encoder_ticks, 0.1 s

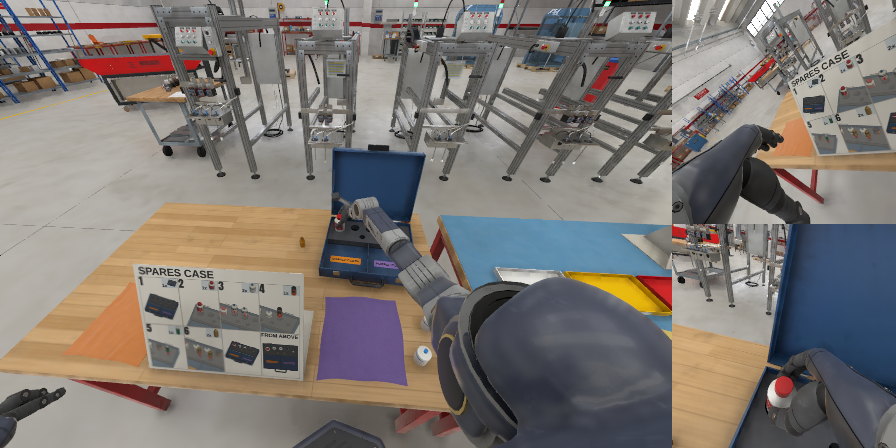R joints 35 54 -43 38 34 -39 38, 725 -389 79, 30 33 -89, 77 -64 2, 36, tips 16 21 124, 24 72 125, 6 74 125, -10 43 56, -22 42 51. L joints 38 5 17 141 40 -105 -30, 338 324 241, 26 0 -97, -97 0 -26, 96, tips 15 12 123, 21 -106 124, 4 -106 125, -13 -107 122, -28 -104 102. Torso joints 635. Base. Head -28 42. Camera 107 -40 703, 65 -35 -67, -47 -88 0
2442,2667,1562,2478,2436,1607,2483,36,16,21,124,24,72,125,6,74,125,-10,43,56,-22,42,51,2481,2104,2238,3647,2507,854,1711,96,15,12,123,21,-106,124,4,-106,125,-13,-107,122,-28,-104,102,635,0,0,2048,1728,2525

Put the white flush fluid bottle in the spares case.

2440,2667,1563,2472,2439,1611,2478,22,17,43,119,23,62,123,6,64,122,-10,43,56,-22,42,51,2481,2104,2238,3647,2507,854,1711,96,15,12,123,21,-106,124,4,-106,125,-13,-107,122,-28,-104,102,635,0,0,2048,1729,2525
